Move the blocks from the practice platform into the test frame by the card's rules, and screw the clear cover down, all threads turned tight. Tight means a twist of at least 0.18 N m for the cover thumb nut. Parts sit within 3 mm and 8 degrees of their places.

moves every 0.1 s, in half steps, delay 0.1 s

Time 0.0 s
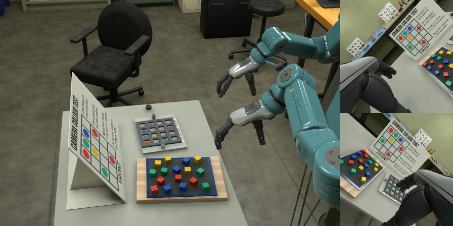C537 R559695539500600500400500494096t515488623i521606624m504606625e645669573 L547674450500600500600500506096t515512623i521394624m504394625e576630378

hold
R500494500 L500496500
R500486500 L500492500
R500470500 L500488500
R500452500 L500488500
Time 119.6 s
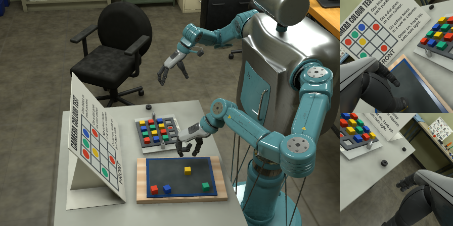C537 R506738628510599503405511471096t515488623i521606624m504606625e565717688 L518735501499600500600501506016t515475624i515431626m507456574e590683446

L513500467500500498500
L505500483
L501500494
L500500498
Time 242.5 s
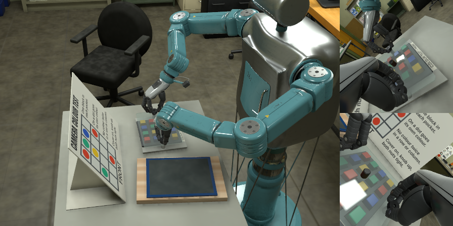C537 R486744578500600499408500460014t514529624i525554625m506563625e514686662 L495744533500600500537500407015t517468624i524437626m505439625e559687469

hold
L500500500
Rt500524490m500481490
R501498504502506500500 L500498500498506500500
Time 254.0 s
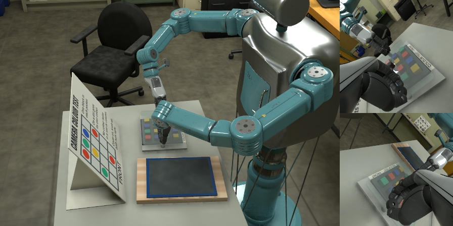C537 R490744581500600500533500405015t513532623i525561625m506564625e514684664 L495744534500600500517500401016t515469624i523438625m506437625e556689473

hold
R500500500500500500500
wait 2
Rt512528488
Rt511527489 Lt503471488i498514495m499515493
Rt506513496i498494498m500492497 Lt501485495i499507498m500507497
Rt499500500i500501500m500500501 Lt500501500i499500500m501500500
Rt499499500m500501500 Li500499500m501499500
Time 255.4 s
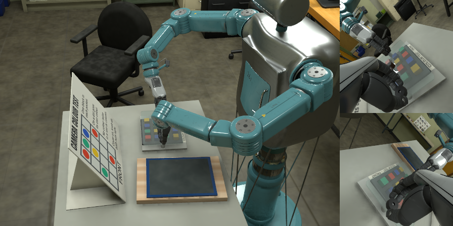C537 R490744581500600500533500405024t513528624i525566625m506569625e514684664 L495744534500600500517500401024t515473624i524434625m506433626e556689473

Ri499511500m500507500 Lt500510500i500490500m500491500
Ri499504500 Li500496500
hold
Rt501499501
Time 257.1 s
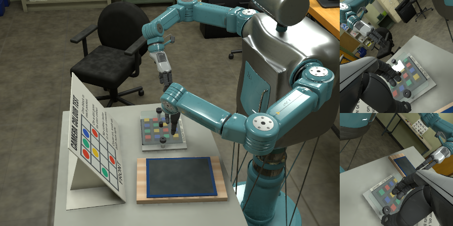C537 R496721592499600499532500405047t515516625i524578625m506577625e520674676 L503720524499600500517500401047t515484625i524422625m506423626e563677461

hold
L500500500
hold
hold
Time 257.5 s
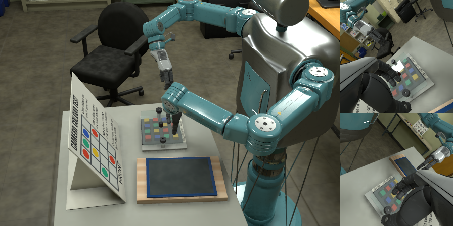C537 R496720593500600500533500405047t515516625i524578625m506577625e521674676 L503720523500600500517500401047t515484625i524422625m506423626e564677461

hold
hold
hold
hold
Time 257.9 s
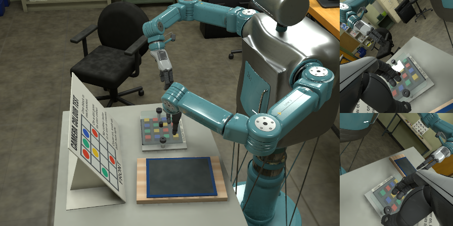C537 R496720593500600500533500405047t515516625i524578625m506577625e521674676 L503720524500600500517500401047t515484625i524422625m506423626e564677461

hold
hold
hold
hold
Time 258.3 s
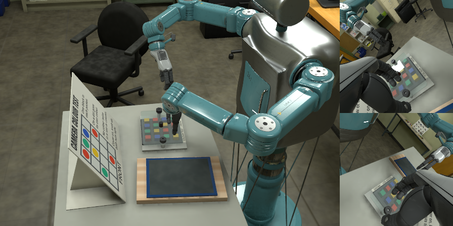C537 R496720593500600500533500405047t515516625i524578625m506577625e521674676 L503720524500600500517500401047t515484625i524422625m506423626e564677461

done
